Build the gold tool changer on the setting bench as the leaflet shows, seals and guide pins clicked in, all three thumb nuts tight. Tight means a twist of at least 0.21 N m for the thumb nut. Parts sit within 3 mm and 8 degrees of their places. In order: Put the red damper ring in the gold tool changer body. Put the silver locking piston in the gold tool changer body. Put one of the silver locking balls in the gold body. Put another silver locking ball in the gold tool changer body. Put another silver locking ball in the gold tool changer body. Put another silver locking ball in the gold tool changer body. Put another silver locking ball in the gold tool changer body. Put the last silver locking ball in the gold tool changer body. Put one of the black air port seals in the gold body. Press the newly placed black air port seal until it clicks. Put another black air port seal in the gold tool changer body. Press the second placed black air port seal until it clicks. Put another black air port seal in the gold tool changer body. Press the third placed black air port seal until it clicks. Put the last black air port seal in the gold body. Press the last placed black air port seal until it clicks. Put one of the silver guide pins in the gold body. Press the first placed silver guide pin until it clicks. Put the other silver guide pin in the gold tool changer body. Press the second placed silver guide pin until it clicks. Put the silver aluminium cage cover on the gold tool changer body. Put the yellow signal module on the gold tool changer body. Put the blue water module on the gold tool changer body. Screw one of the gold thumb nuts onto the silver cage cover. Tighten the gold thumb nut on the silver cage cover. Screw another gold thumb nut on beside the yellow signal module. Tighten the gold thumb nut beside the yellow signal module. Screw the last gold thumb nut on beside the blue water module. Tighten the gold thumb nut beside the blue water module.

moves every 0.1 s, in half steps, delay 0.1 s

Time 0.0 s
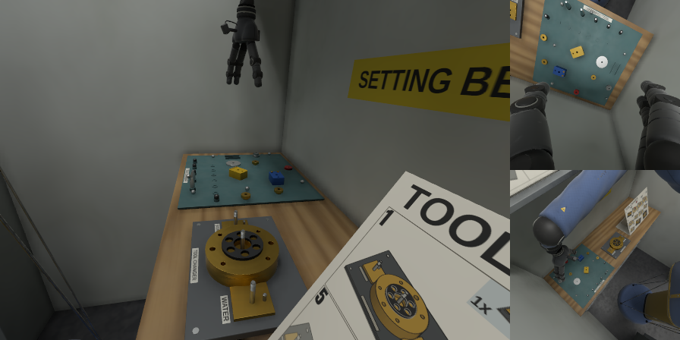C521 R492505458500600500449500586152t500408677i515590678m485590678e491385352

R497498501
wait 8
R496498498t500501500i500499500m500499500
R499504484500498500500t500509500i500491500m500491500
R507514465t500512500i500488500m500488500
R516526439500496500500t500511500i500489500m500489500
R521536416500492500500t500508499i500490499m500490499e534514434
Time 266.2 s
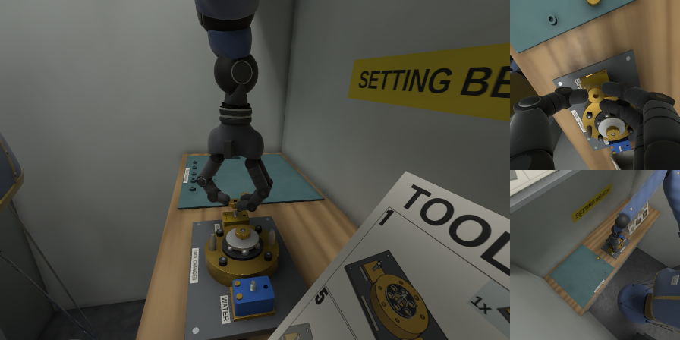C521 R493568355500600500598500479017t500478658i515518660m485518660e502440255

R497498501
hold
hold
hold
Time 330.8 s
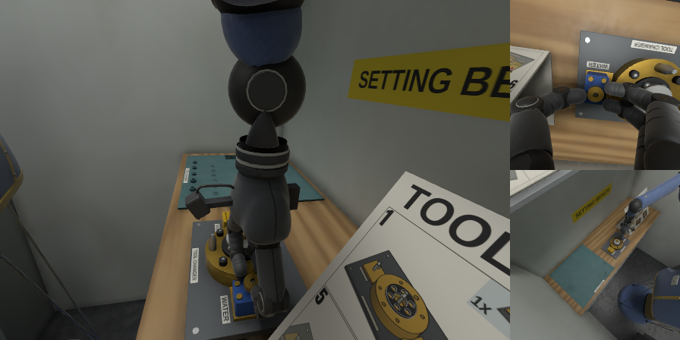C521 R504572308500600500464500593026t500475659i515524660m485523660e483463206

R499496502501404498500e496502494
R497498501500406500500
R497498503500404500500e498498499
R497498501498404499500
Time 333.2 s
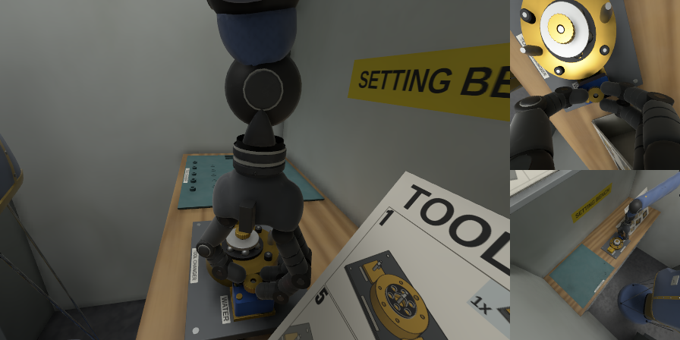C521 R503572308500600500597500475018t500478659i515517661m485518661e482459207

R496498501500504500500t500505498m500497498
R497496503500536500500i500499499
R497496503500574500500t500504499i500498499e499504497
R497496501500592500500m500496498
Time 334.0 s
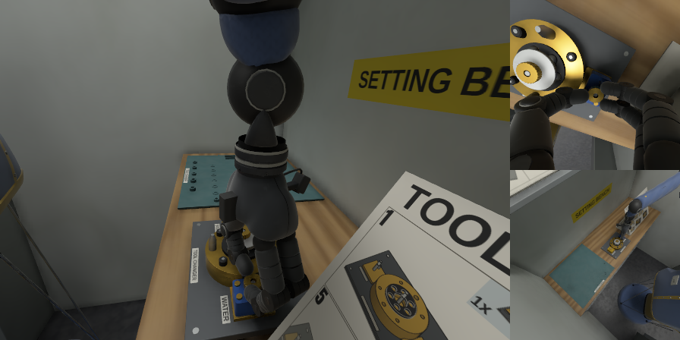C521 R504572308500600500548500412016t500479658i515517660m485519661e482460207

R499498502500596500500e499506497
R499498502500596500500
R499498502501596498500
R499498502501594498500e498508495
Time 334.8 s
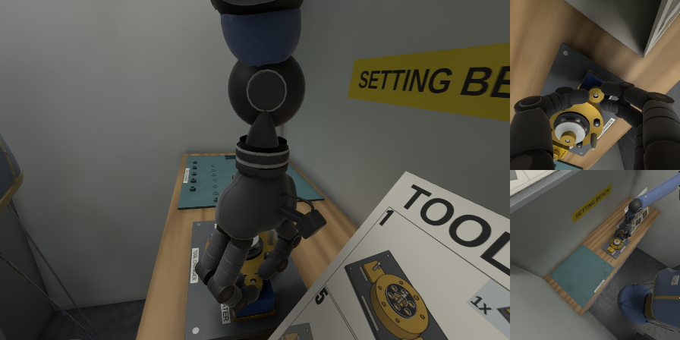C521 R504572308500600500418500443016t500479658i515518660m485519661e482462206

R499498502500596500500e498506495
R499496502500596500500
R499496502500596500500e498506495
R499498502500596500500
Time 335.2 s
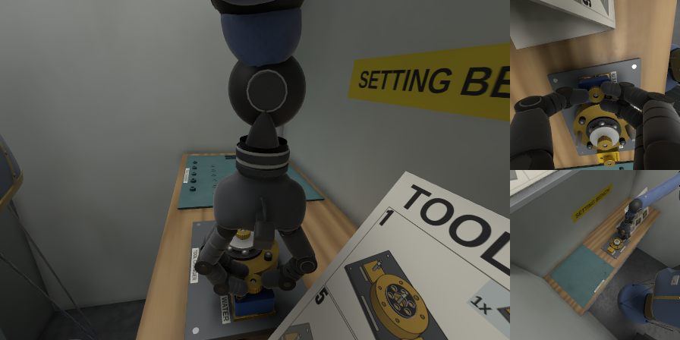C521 R504572308500600500401500512016t500480658i515518660m485519661e482462206

R499498502500594500500e498506495
R499496502500596500500
R499496502500596500500
R499496502500596500500e498506495
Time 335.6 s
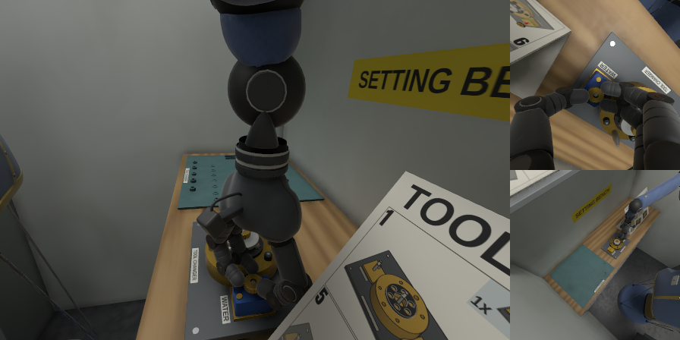C521 R504572308500600500434500575016t500479658i515518660m485518660e482463205

R499496502500598500500
R499496502498594499500
R497498501500594500500e498504499
R497498501501596498500
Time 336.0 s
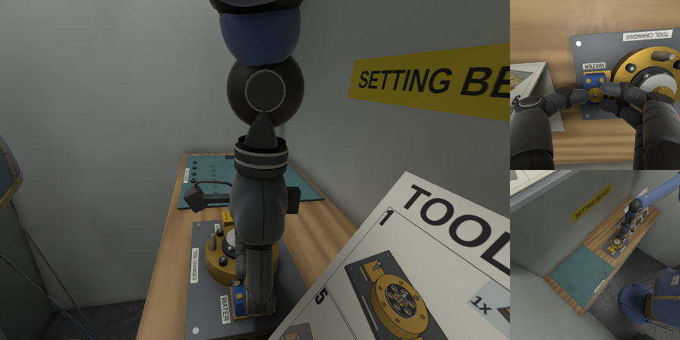C521 R504572308500600500500500600016t500479658i515518660m485518660e483463205

R497496501501596498500
R497496501500596500500e499510496
R497496501500596500500t500503500i500497499m500496498
R497496501500596500500t500501500i500499499m500499499e498504495
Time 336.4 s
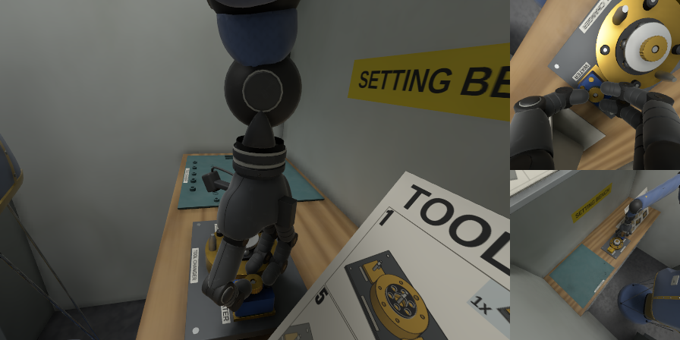C521 R503572308500600500567500574016t500479658i515518660m485518660e483464205

R497498501500594500500t500499500i500501500m500501500
R497498501500568500500t500498500i500503500m500502500
Rt500496500i500504500m500504500
R497498501500506500500i500504500m500504500
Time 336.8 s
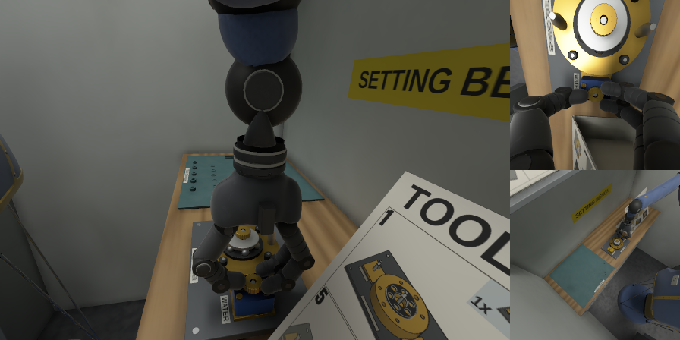C521 R503572308500600499598500519018t500478658i515518660m485519660e483464206

hold
Ri500503500m500502500
R497496501501498498500i500502500
R497496501501470498500e494500493
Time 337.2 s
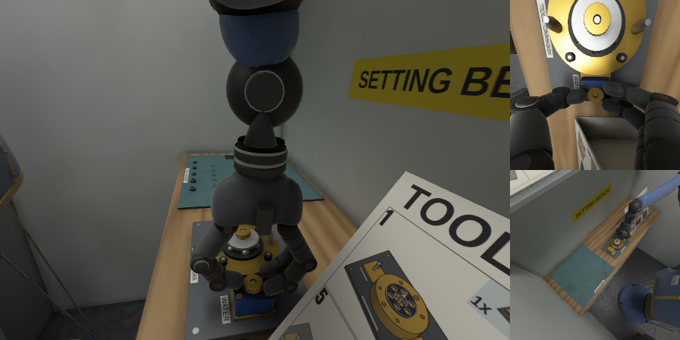C521 R503572308500600499599500516025t500475658i515522660m485523660e483464206

R498496499500432500500
R498496499500412500500e495500496
R498498499500406500500
R497498501500406500500
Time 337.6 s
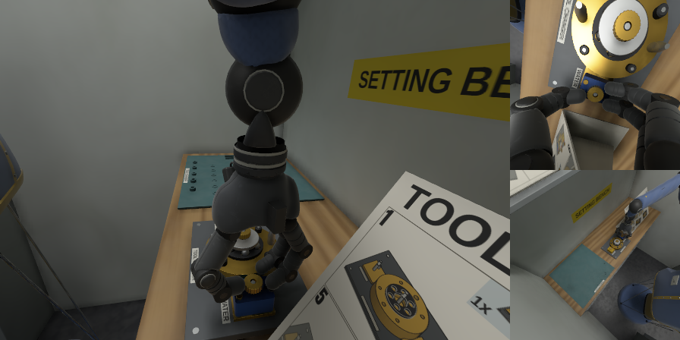C521 R503572308500600500583500556026t500475658i515524660m485523660e482463205

R497498501500406500500e498502499
R500496500498406499500
R500496500498406499500
R497498501500406500500e498506495
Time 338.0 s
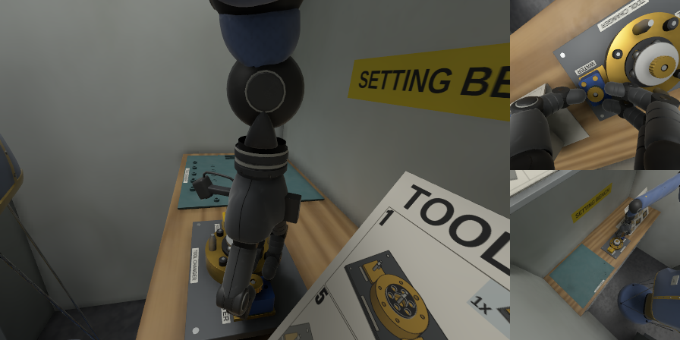C521 R504572308500600500527500596026t500475658i515524660m485523660e482463205

R497498501500408500500
R497496501500408500500e497500497
R499496502500408500500
R499496502501406498500e497504497
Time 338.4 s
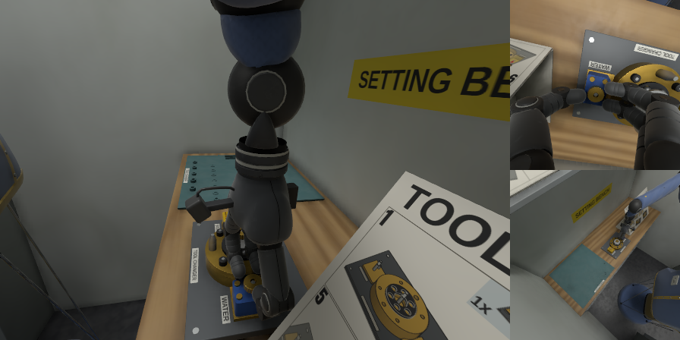C521 R504572308500600500457500590026t500475658i515524660m485523660e482463206

R497498501501404498500
R497498501500406500500e498500499
R497498501498408499500
R499496504498406499500
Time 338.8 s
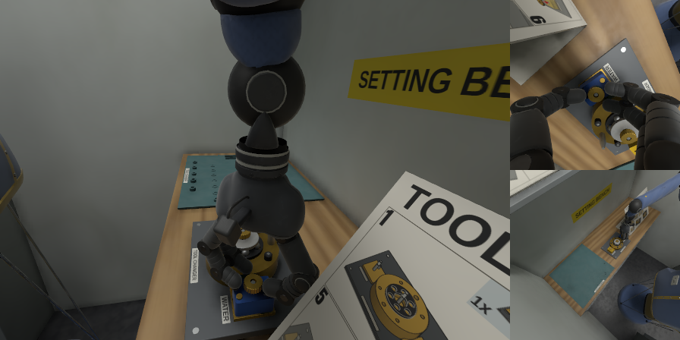C521 R504572308500600500408500540026t500475658i515524660m485523660e482462206

R497496503500406500500e498504495
R497496501500406500500
R497496501500408500500e497498497
R497498503500408500500
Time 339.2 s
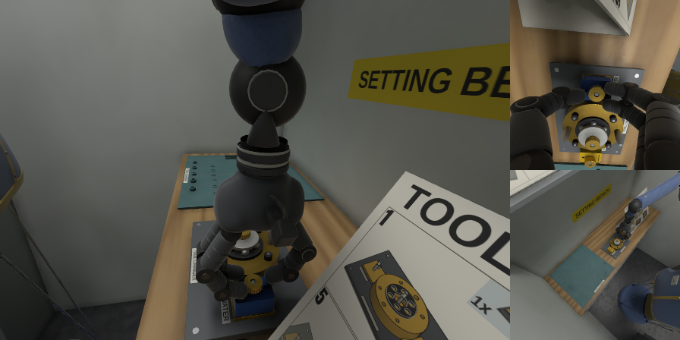C521 R504572308500600500405500469026t500475658i515524660m485523660e483462206

R497498503501406498500e497502497
R496496501501406498500
R496496501500406500500e497500497
R496498501500406500500
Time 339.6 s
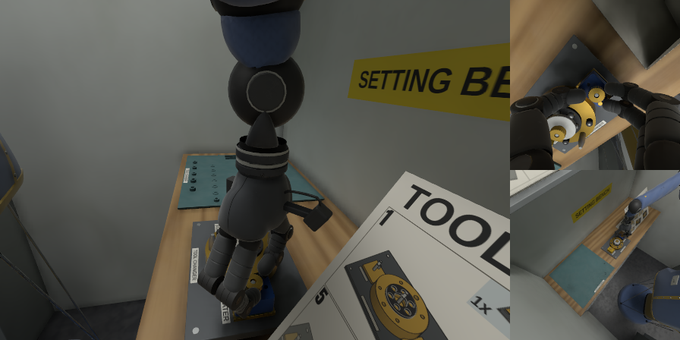C521 R504572308500600500448500415026t500475658i515524660m485523660e482461206

R497496503500406500500
R496498501500406500500e497502497
R497496501500406500500
R496496501501408498500t500506500i500495500m500495500
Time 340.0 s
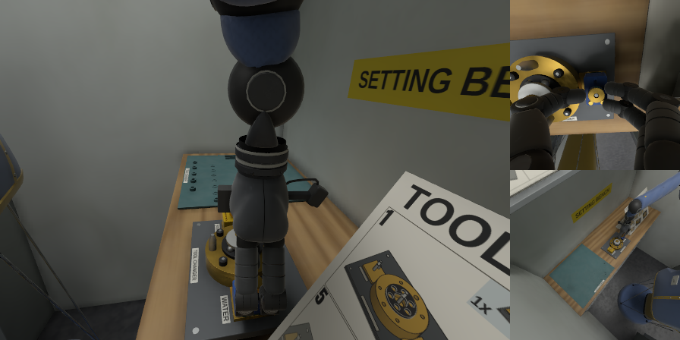C521 R504572308500600500517500401026t500475658i515524660m485523660e482460207

R496498501501408498500e495500496
R496498499500410500500i500495500m500495500
R497496501498442499500t500498500i500495500m500495500
R497496501500480500500i500495500m500500499
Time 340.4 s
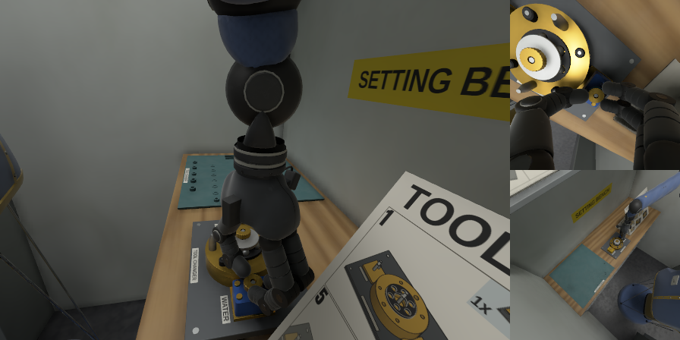C521 R503572308500600500577500436018t500479659i515519660m485520661e482459207

R497498501500496500500i500495500m500500499
Rt500501500i500499499m500498499
R496496501500506500500t500505499i500498498m500496499
R496496501500536500500t500510496i500494496m500492497
